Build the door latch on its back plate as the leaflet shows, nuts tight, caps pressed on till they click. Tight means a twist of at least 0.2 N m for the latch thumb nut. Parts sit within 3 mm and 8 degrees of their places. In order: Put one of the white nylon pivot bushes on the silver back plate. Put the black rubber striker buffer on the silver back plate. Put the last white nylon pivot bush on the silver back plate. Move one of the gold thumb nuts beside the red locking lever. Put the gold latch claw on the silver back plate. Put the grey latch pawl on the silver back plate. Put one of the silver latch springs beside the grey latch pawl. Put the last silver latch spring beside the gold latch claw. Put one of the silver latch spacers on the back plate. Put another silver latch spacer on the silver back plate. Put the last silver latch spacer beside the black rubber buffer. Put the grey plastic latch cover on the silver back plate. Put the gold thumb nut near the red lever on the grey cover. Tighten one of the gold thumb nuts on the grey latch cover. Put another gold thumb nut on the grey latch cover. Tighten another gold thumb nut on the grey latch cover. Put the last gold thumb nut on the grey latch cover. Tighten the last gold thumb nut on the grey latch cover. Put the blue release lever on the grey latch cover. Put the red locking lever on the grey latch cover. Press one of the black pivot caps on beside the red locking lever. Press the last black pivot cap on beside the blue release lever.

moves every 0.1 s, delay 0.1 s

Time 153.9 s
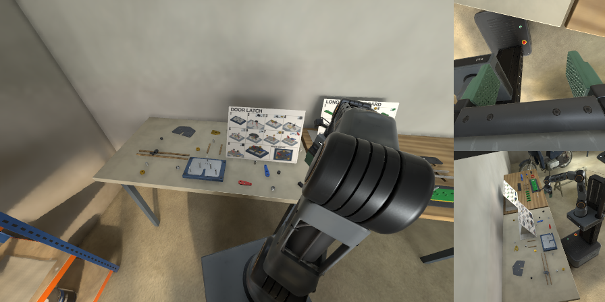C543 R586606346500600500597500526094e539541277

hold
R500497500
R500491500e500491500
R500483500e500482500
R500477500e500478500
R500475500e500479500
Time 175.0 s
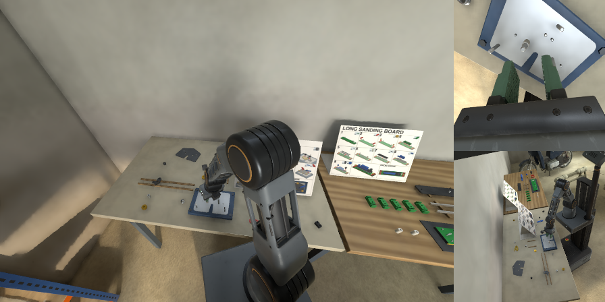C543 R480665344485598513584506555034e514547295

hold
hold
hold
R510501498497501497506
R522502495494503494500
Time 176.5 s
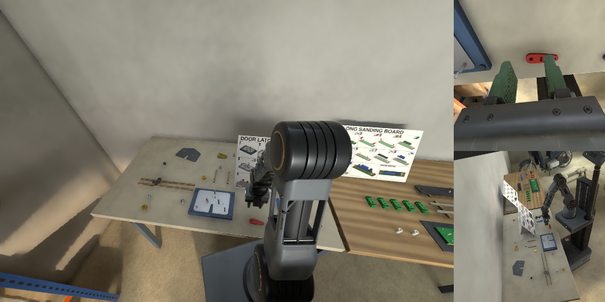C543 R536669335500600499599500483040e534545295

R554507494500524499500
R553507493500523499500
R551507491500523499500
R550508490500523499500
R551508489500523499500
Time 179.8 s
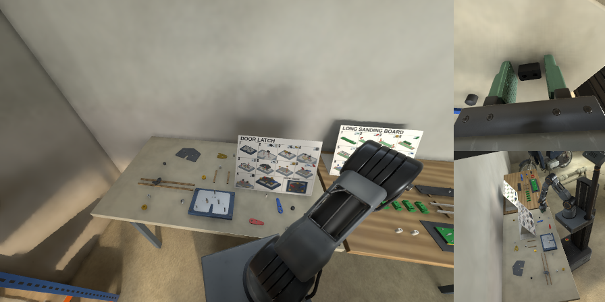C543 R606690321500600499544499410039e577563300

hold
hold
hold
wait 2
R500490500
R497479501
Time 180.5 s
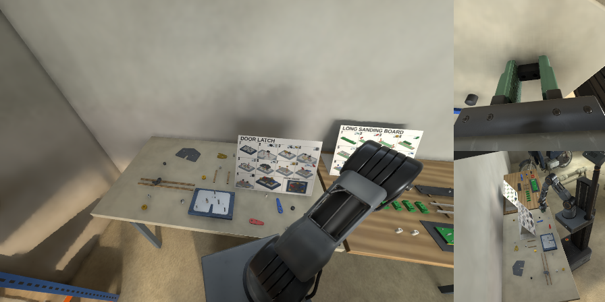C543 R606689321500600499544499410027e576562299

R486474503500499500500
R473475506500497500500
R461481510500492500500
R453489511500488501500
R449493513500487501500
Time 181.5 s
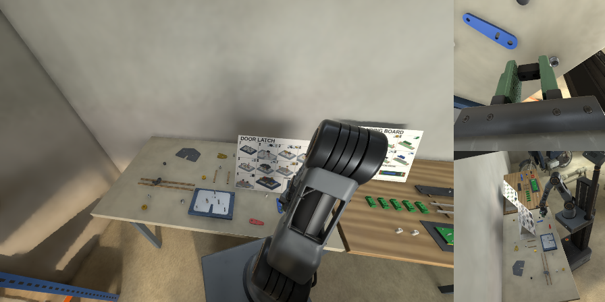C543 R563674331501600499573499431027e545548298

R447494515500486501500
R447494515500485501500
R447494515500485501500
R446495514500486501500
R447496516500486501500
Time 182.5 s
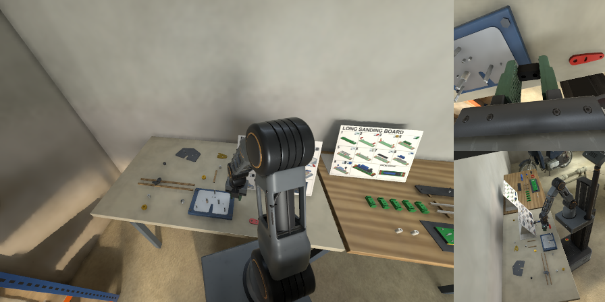C543 R505669348501600500598499479027e518550303

R451501513500493501500
R457503510
R471510506
R485517503
R495521502
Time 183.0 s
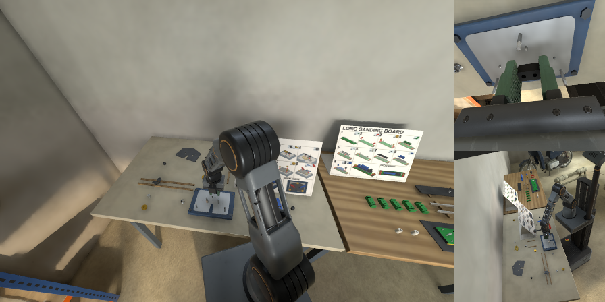C543 R483672353501600500599499488027e508556308

R498520501
R499515500
R500509500
R500504500
hold
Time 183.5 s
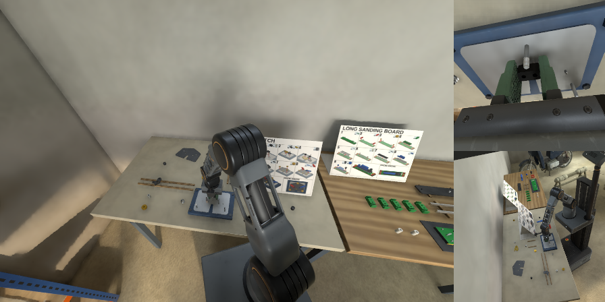C543 R482680353501600500599499488027e505560312

hold
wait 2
R500500502
R499502502
R499504501
R499505500
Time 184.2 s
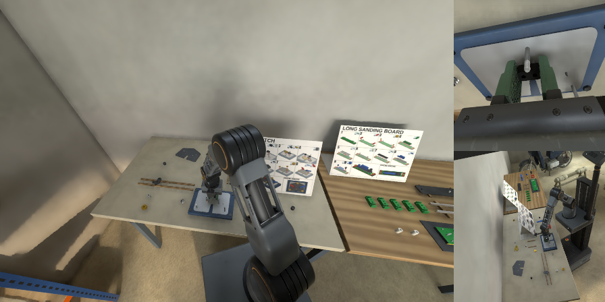C543 R482681353501600500599499488027e505561313

R499505500
R500506500
R499507500
R500500501
R500500500
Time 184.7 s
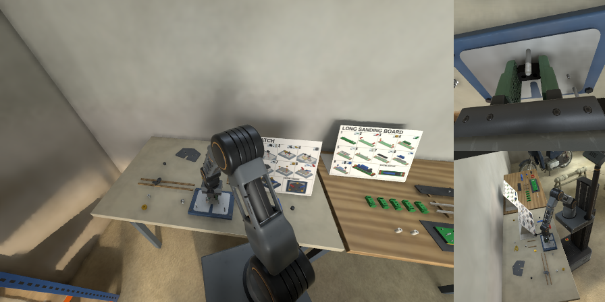C543 R481682354501600500599499488027e504561313

hold
hold
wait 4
R500499500
hold
hold
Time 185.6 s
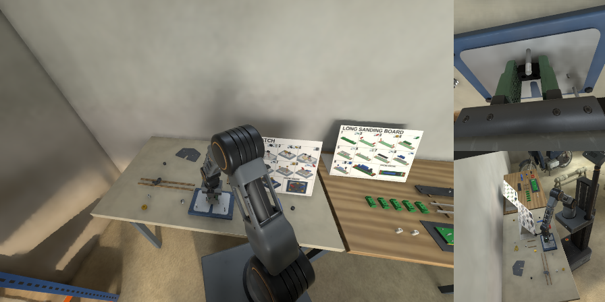C543 R482681353500600500599500488027e505561313

R500502500
R500504500
R500506500
R500508499
R500509499
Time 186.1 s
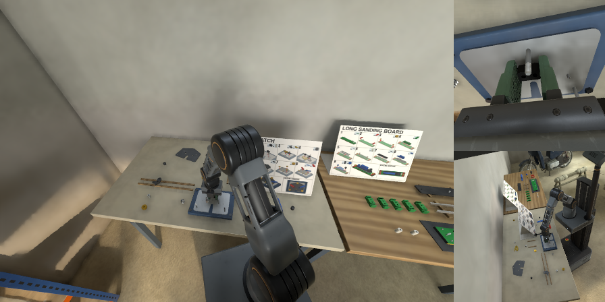C543 R481682354500600501599500488027e504561314

R500500501
hold
hold
hold
hold
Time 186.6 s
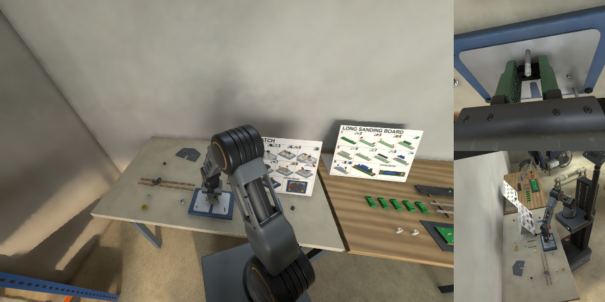C543 R482682353501600500599499488027e505561313

hold
hold
R500499500
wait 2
R500501500
R500503500
R501505499
R501507499
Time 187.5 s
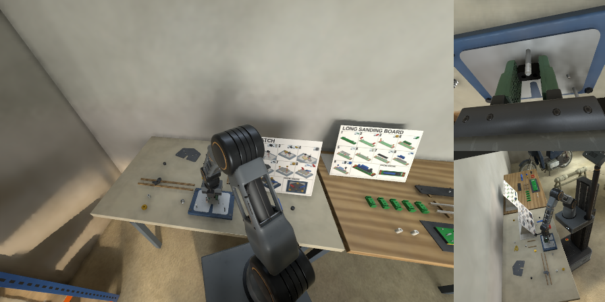C543 R482682354500600500599500488027e505561313

R501509499
hold
hold
R500501500500500500515
R500501500500500500507
hold
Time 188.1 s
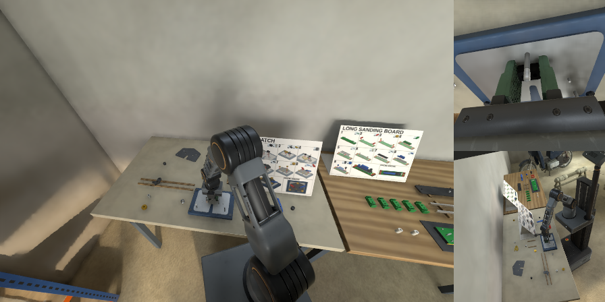C543 R482684353500600500599500488027e504562314

hold
hold
hold
R500496500
R500488501
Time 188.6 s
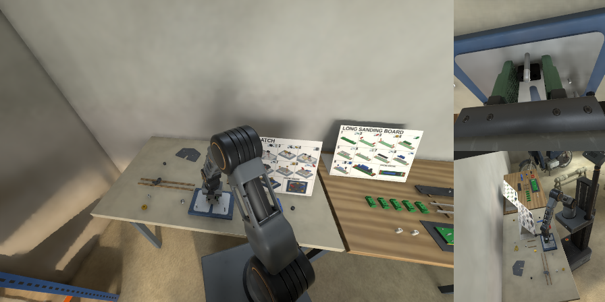C543 R482683353500600500599500488034e504562314

R501478500
R502468499
R509468499500499500494
R523478501
R536489503499499500500
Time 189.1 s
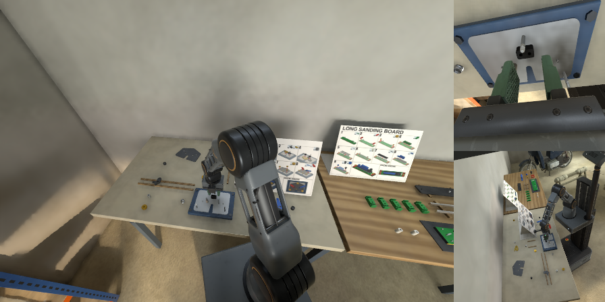C543 R487669354500600501599500489034e511553306

R546498504499499500504
R550503505500499499500
R551505505500498499500
R551507505
R551510505500498499500
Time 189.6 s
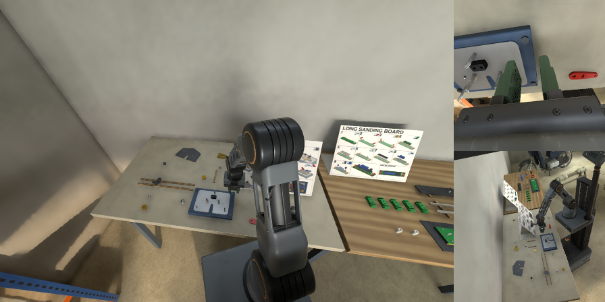C543 R513670356500600500600500491028e523552308

R550512505500498499500
R550511506500498500500
R550511506
R549514504501499499500
R543515502501498499500
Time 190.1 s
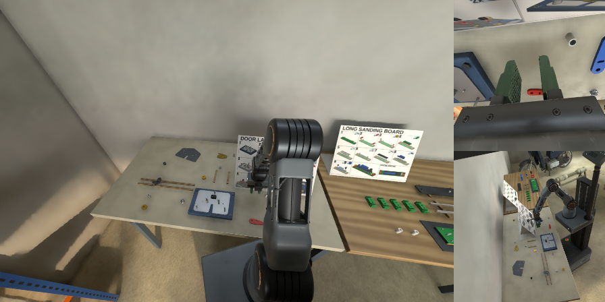C543 R541677359500600500600500494028e536555313

R533513501
R521510502
R510508501
R504505500
hold
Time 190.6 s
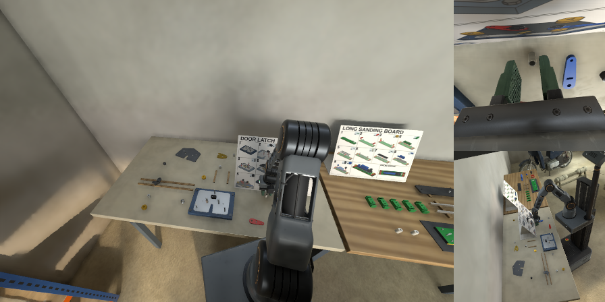C543 R551682359500600500600500496028e542559317

hold
hold
R500501500
R502504500
R503505500
R502505500
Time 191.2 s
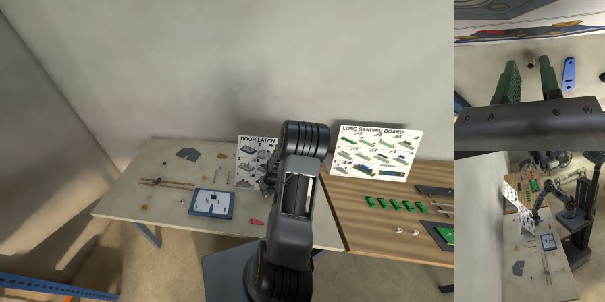C543 R552683359500600500600500496028e543560318

R501506500
R500506500
R500506501
R500506501
R500505500
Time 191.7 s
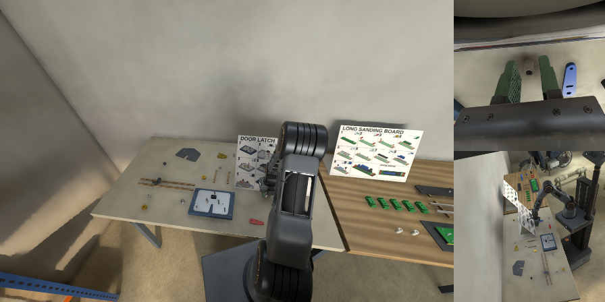C543 R552687359500600500600500496028e543562320

R501504500
hold
R500501500
R500500500500500500472
hold
R500500500
hold
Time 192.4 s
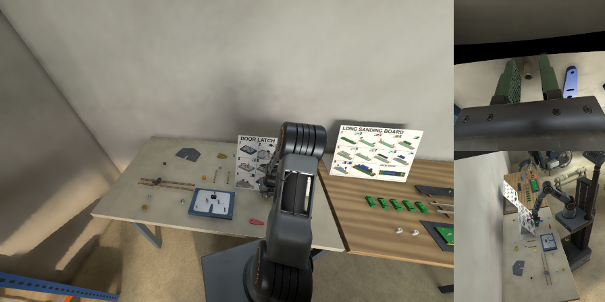C543 R552688359500600500600500496028e544563321

hold
hold
hold
hold
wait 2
R500489500
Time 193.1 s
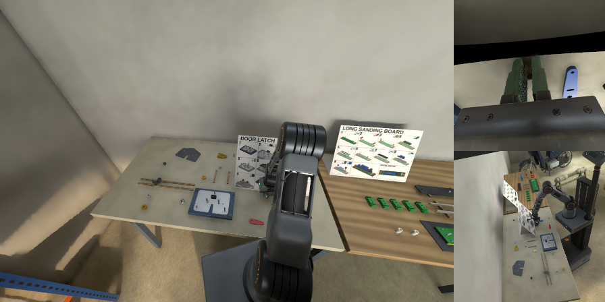C543 R552688359500600500600500496011e544563321

R499477499
R494467498
R486463496
R472470494
R459482491
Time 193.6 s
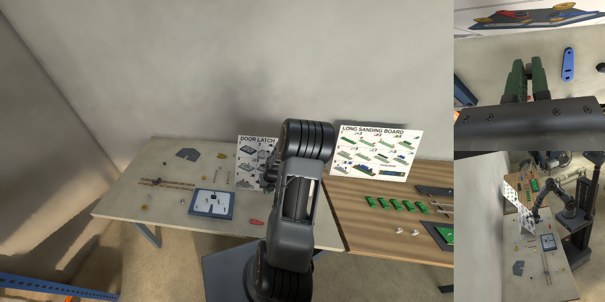C543 R548673358500600501600500495011e538552309

R449489490499499500500
R444492489
R444495489
R446497490
R448499490500499501500
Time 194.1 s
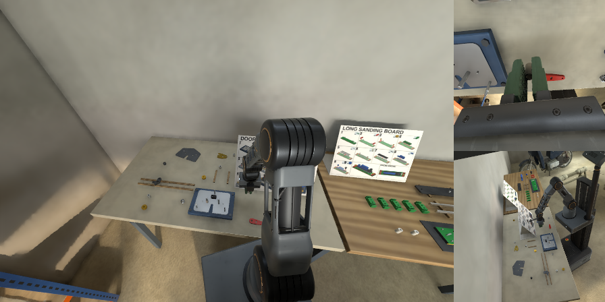C543 R519668352501600500600499496011e525549303

R449500489
R452501489
R458502491
R468503494
R478503496
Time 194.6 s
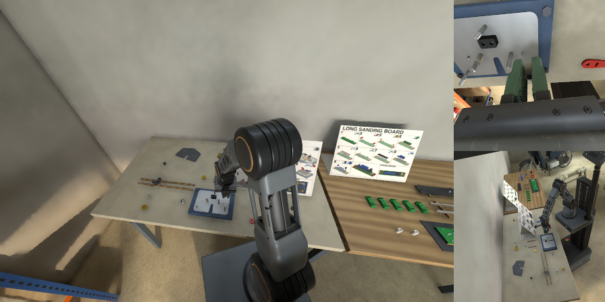C543 R494668347501600500600499497011e515550301

R487504497
R494505498
R498504499
hold
hold
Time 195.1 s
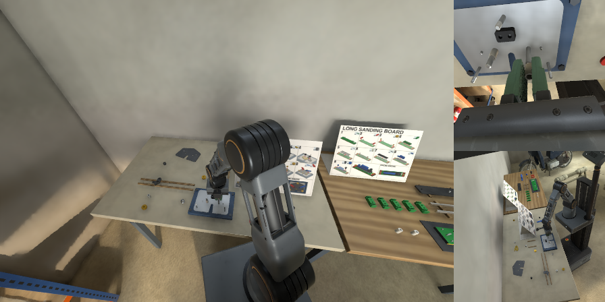C543 R489670346500600500600500497011e512551302

hold
R500501500
R498502499
R497503499
R498504500
R500505501
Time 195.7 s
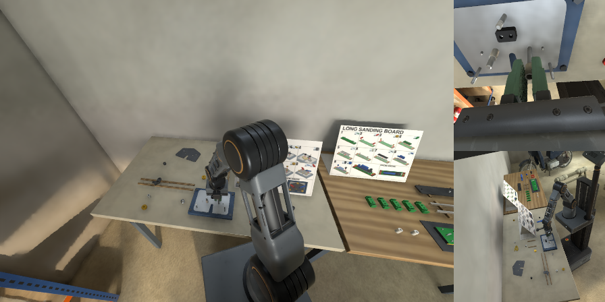C543 R488671345501600500600499497011e512551303

R501506501
R500508500
R500506500
R500505500
R501505501
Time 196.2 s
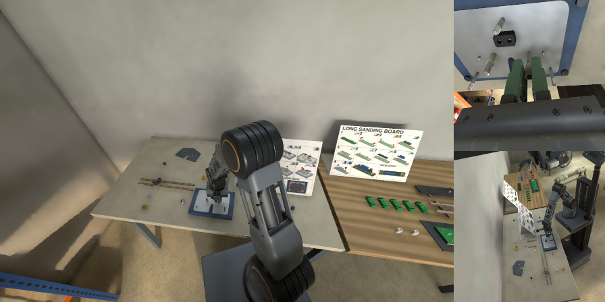C543 R489674345500600500600500497011e510553305

R501505501
R500505500
R500506501
R501506501
R501505501
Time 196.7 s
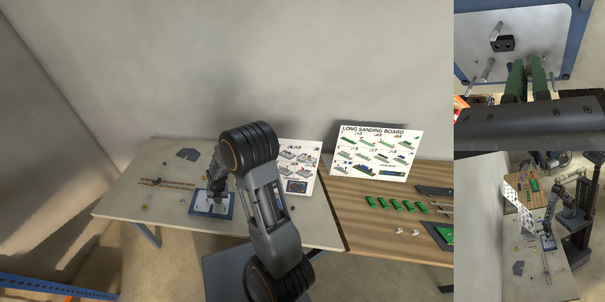C543 R489677346500600500600500497011e510555307

R501506501
R501506501
R501506501
R501506501
R501506502
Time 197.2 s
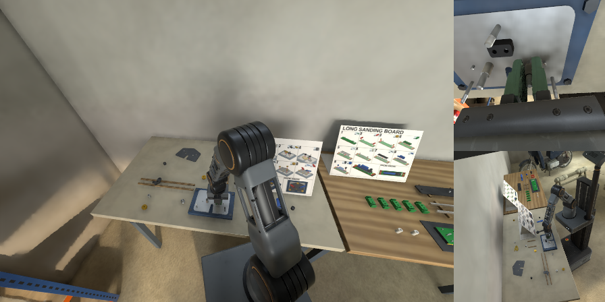C543 R489680346500600500600500497011e509556309

R501506502
R502504502
hold
hold
R501500501500500500500
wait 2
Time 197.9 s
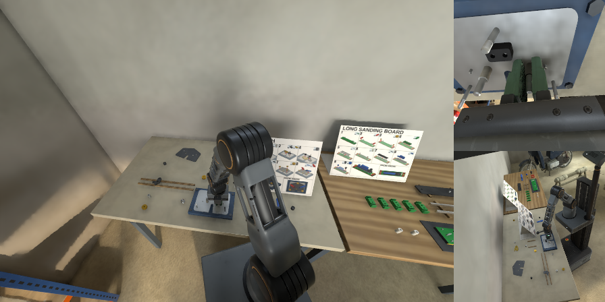C543 R489682346500600500600500497011e508557310

R501500501
R500500500
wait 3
R501500501500500500514
R501500501500500500507
hold
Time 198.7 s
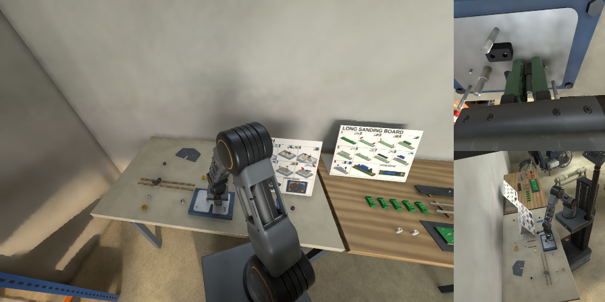C543 R489682346500600500600500497011e508557310

hold
R500500500
R499494499
R498485499
R499474499
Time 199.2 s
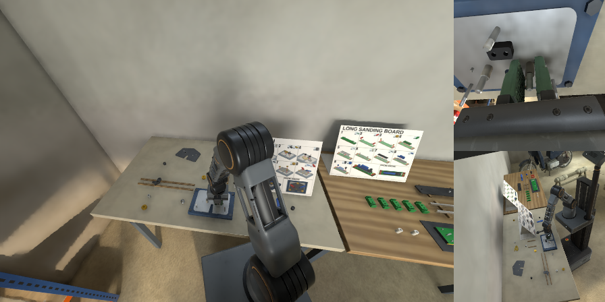C543 R489679345500600500600500497018e509555308

R500465500500500500524
R501467500
R501477500
R500486500
R500491500
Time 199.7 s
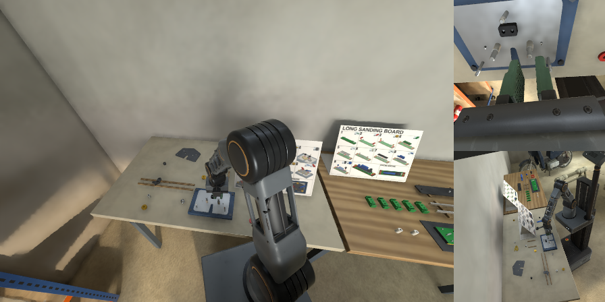C543 R489664345500600500600500497028e514549298

hold
R501499500
hold
hold
hold
B496500500
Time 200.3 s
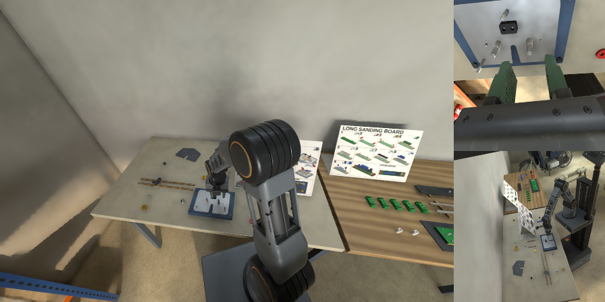C543 R489663345500600500600500497042e515548298

B485500500
B472500500
B461500500
B451500500
B444500500
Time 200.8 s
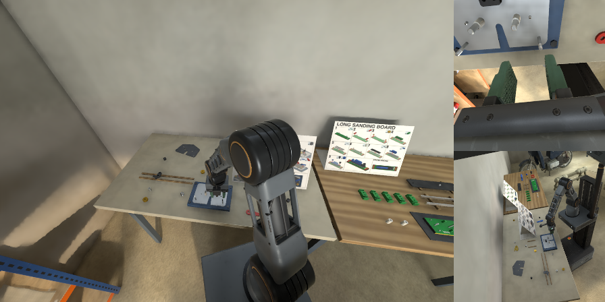C543 R489663345500600500600500497042e515548297

B440500500
B439500499
B440500499
B445500500
B453500500
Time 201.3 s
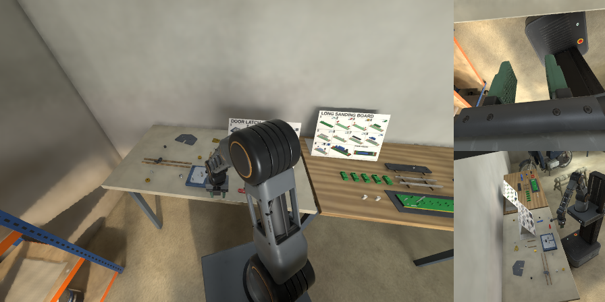C543 R489663346500600500600500497042e515548298

B462500500
B474500500
B488500500
B497500498
B500500492
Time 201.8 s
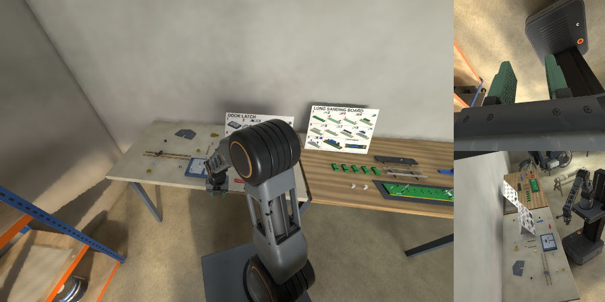C543 R489663345500600500600500497042e515548298

B501500484
R500499499 B501500476
R500500501 B500500470
B500500463
B500500457
